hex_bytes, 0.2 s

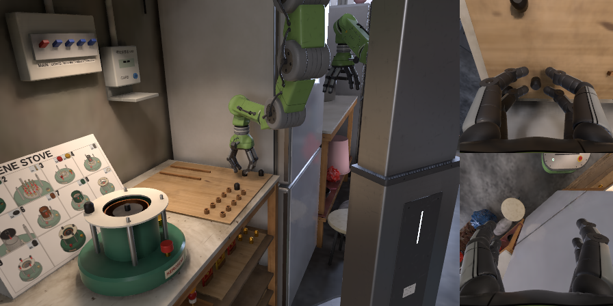R 472 224 1445, 0 100 0, -91 0 -41, 126, tips 18 -74 147, 18 74 147, -18 74 147, -18 -74 147. L 31 498 1237, 0 100 0, -90 0 44, 25, tips 19 21 146, 18 -20 145, -18 -21 145, -18 21 145. Base. Camera 542, -1 33 95, 100 4 0

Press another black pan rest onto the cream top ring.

800800800800800800000800800800800800800800800800800800800804804890800800800D948007F08058008138048008107FF8007F07FF800800800
